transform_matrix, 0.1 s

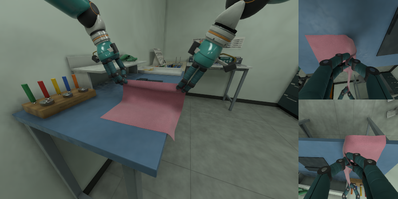R 532 -115 955, 28 35 -89, -93 34 -16, 0, tips 0 -5 146, 12 2 147, -12 0 147. L 612 110 956, 2 -37 -93, 93 -34 16, 0, tips 0 6 146, 12 -4 147, -12 -2 147. Base. Head 0 26. Camera 200 0 1066, 90 0 -43, 0 -100 0
right matrix: -0.252 -0.926 0.283 0.532 -0.874 0.343 0.345 -0.115 -0.417 -0.160 -0.895 0.955; gripper: 0.000; thumb: 0.000 -0.005 0.146; index: 0.012 0.002 0.147; middle: -0.012 0.000 0.147
left matrix: 0.372 0.928 0.020 0.612 0.864 -0.338 -0.373 0.110 -0.339 0.156 -0.928 0.956; gripper: 0.000; thumb: 0.000 0.006 0.146; index: 0.012 -0.004 0.147; middle: -0.012 -0.002 0.147
base: 0.000 0.000 0.000
head: 0.000 0.449

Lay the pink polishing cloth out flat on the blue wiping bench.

right matrix: -0.247 -0.924 0.291 0.516 -0.874 0.342 0.346 -0.109 -0.419 -0.168 -0.892 0.951; thumb: 0.000 0.011 0.137; index: 0.012 -0.011 0.141; middle: -0.012 -0.012 0.140
left matrix: 0.375 0.927 0.029 0.596 0.863 -0.337 -0.377 0.116 -0.340 0.166 -0.926 0.950; thumb: 0.000 -0.012 0.137; index: 0.012 0.010 0.141; middle: -0.012 0.011 0.140
